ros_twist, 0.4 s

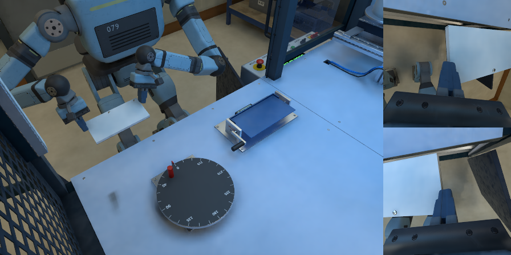R 422 -366 960, 29 8 -95, 4 -100 -7, 0. L 420 -121 959, 27 -42 -87, -12 -91 40, 0. Camera 1243 -412 1670, -58 37 -73, 58 81 -5

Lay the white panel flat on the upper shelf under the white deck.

right_twist: {linear: {x: -0.087, y: -0.016, z: -0.200}, angular: {x: -0.01, y: 0.16, z: -0.01}}
right_gripper: {position: 0.000}
left_twist: {linear: {x: -0.083, y: -0.015, z: -0.200}, angular: {x: -0.01, y: 0.16, z: -0.02}}
left_gripper: {position: 0.000}
